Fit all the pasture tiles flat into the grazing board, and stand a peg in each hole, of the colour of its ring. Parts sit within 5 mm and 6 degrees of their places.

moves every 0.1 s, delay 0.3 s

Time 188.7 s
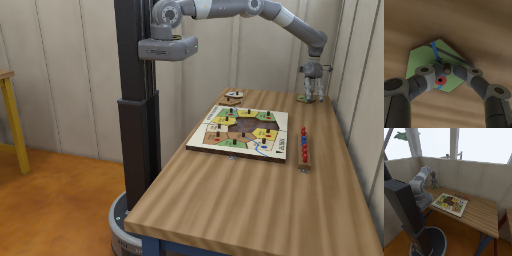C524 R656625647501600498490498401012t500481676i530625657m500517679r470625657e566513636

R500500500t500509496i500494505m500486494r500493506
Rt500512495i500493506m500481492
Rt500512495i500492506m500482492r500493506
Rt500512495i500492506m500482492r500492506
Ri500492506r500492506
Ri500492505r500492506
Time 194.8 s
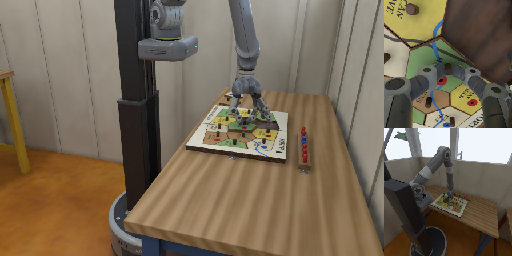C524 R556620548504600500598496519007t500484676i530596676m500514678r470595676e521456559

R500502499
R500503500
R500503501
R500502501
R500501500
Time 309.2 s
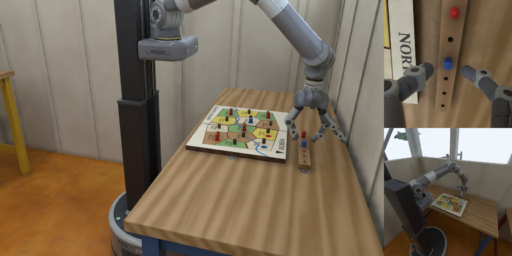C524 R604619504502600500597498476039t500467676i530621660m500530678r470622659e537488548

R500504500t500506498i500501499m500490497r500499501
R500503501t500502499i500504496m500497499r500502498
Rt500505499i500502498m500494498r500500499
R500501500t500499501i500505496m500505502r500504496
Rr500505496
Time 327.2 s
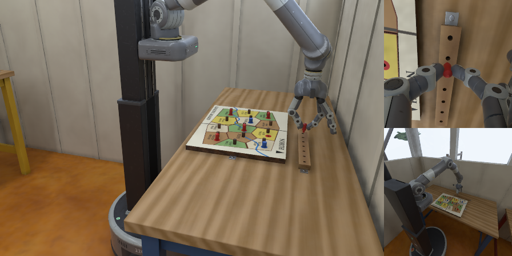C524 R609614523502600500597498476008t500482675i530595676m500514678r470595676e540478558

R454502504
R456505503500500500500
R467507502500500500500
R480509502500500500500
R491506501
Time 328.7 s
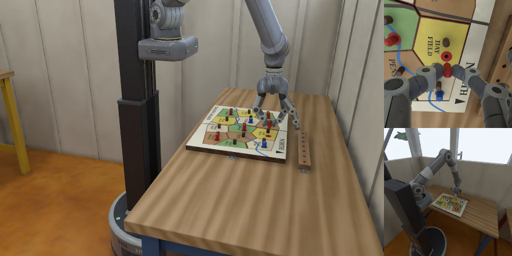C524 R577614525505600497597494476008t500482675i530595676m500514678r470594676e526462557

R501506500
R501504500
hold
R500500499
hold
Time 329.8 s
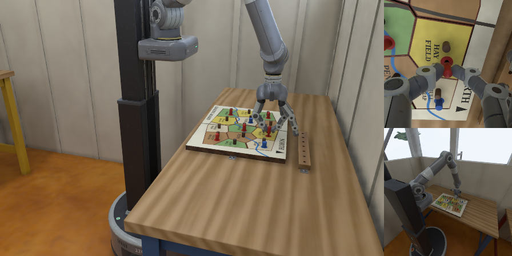C524 R577619525505600497597494476008t500482675i530595676m500514678r470594676e528465556

hold
R500501501
R500501501
R500502501
R500502500
hold
R500501500
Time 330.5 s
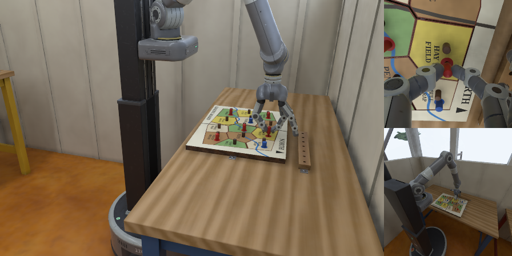C524 R577620526505600497597494476008t500482675i530595676m500514678r470594676e528466556

hold
R500501500
R500502500
R500503500
hold
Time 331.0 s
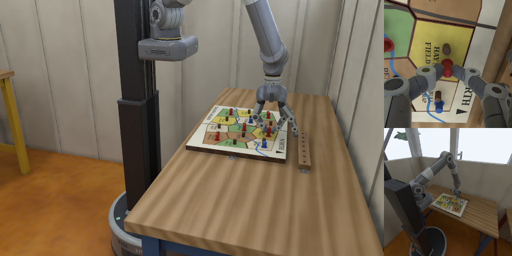C524 R577621526505600497597494476008t500482675i530595676m500514678r470594676e529466556

R500502500
R500502500
R500502500
R500502500
hold
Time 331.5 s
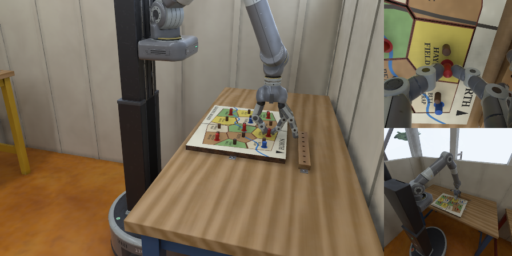C524 R577622526505600497597494476008t500482675i530595676m500514678r470594676e529467556

R500500501
R500500501
R500501500
hold
R500502500
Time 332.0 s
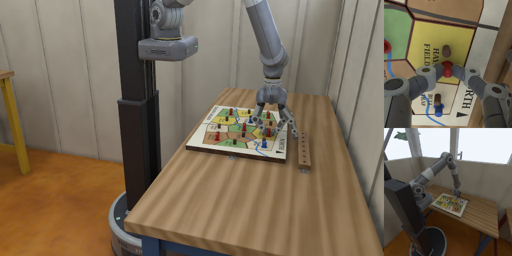C524 R577623526505600497597494476008t500482675i530595676m500514678r470594676e530468555

hold
R500500500
hold
hold
hold
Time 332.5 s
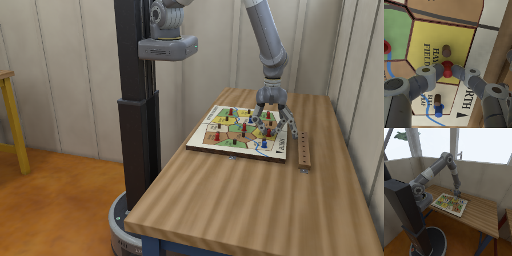C524 R577623526505600497597494476008t500482675i530595676m500514678r470594676e530468555

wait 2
Rt500510496m500484493
Rt500504498m500493497
Rt500499500m500501500
Rt500498500m500502500
Rt500497500m500503500
Rt500497500m500503500
Rt500497500i500502499m500503500r500502499
hold
Rt500497500m500502500
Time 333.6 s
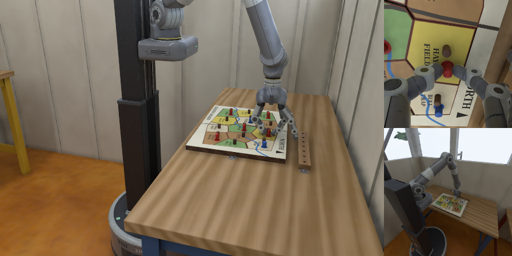C524 R577623526505600497597494476013t500480675i530595676m500517678r470594676e530468555

R499499500t500494500i500515492m500504500r500513493
Ri500519489m500502500r500516491
R500497500t500494501i500518489m500506500r500521488
R500496500i500514490m500505500r500513491
Rt500498500i500511491r500511492
Rr500507494
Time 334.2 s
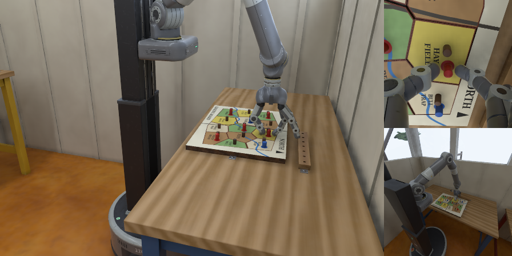C524 R577623526505600497597494476023t500474675i530607670m500521678r470605670e530468555

Rr500506495
Ri500505496r500503497
hold
R500492500i500504496r500501499
R500481500i500501499
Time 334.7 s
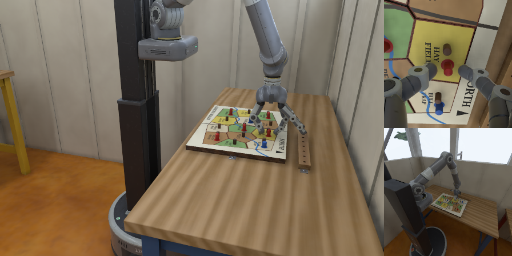C524 R577622526505600497597494476031t500471676i530620661m500526678r470623658e529467556

R500468502
R500458505
R501457514501500501500
R502461523
R503469533
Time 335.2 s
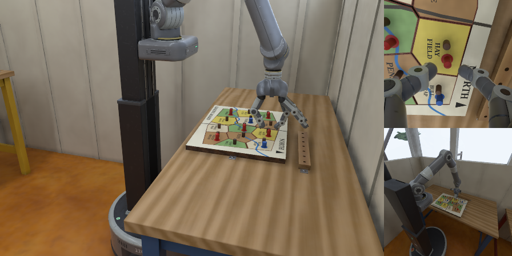C524 R577614526505600497597494476031t500471676i530625657m500526678r470624657e526461558

R503477541501500501500t500498500m500502500
R502481545t500492500m500508500
R502483545501500501500t500498500m500502500
R501485545t500492500m500509500
R501487545501500501500t500497500m500502500
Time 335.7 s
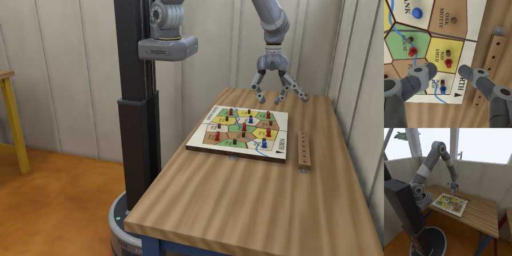C524 R578594541505600498597495476032t500471676i530625657m500527678r470624657e519447572

R501488545t500490500m500510500
R502489545501500501500t500495500m500503500
R502491546t500491500m500509500
R502493546501500501500t500497500m500501500
R502493547t500491500m500509500
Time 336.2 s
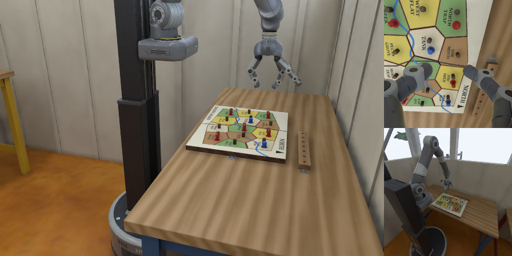C524 R578586566504600498597496476048t500463676i530625657m500535678r470624657e516439586

R501494547t500497500m500502500
R501495547t500491500m500510500
R501495548501500501500t500499500m500502500
R500497547t500491500m500509500
R500499546t500497500m500501500
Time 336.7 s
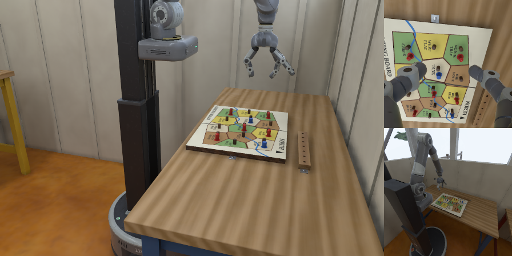C524 R579582592503600499597497476066t500454676i530625657m500544678r470624657e514435598

R500499546t500490500m500509500
R501499547t500484500m500515500
R501499538501500500500t500478500m500523499
R500500526t500475500m500527499
R500500513t500470499m500527499
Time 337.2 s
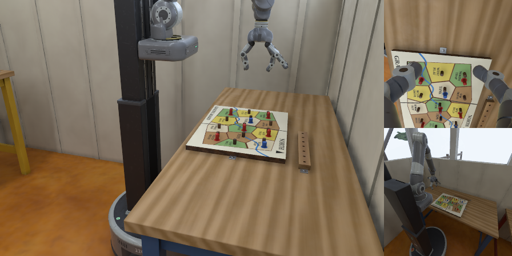C524 R579580619502600499597498475080t500447676i530625657m500551678r470624657e514434608

R500500504t500479500m500518500
Rt500489500m500509500
Rt500496499
hold
R500500500
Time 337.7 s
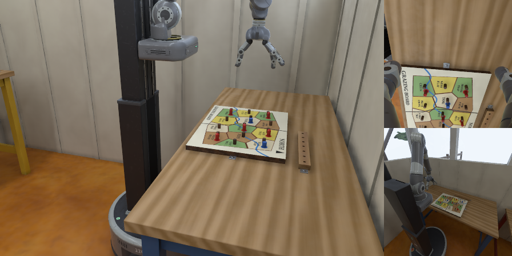C524 R579580631502600500597498475152t500411676i530625657m500588678r470624657e515435612

Rt500499500
hold
hold
hold
hold
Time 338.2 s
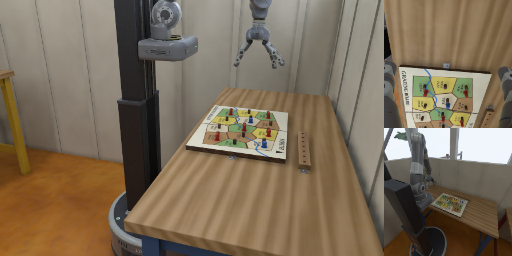C524 R579580631502600500597498475152t500407676i530625657m500590678r470624657e516435612

hold
hold
hold
hold
hold
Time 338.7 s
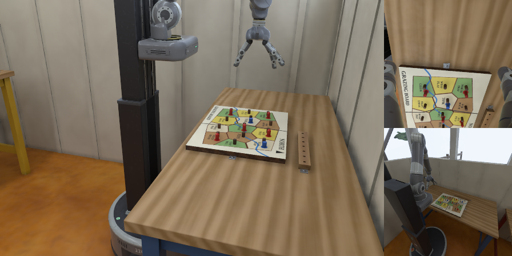C524 R579580631502600500597498475152t500407676i530625657m500590678r470624657e516435612

done
